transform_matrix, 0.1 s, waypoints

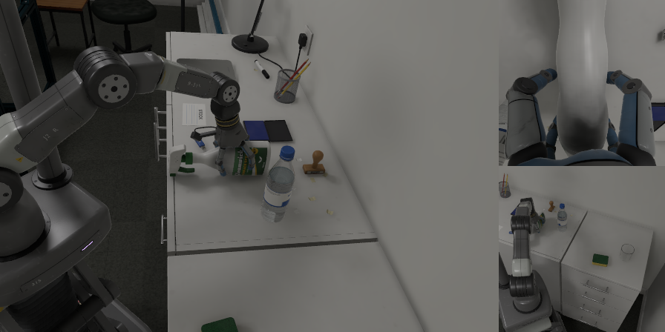R 220 506 49, 17 16 -97, -1 99 16, 89, tips 0 -54 123, 48 0 123, 0 48 123, -49 0 123. Camera 635 -148 723, -37 65 -66, 81 58 12
matrix: -0.985 -0.015 0.170 0.220 0.013 0.987 0.162 0.506 -0.170 0.162 -0.972 0.049; gripper: 0.089; thumb: 0.000 -0.054 0.123; index: 0.048 0.000 0.123; middle: 0.000 0.048 0.123; ring: -0.049 0.000 0.123

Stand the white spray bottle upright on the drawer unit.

matrix: -0.985 -0.007 0.173 0.220 0.022 0.986 0.163 0.506 -0.171 0.164 -0.971 0.049; gripper: 0.075; thumb: 0.000 -0.043 0.123; index: 0.033 0.000 0.123; ring: -0.053 0.000 0.123
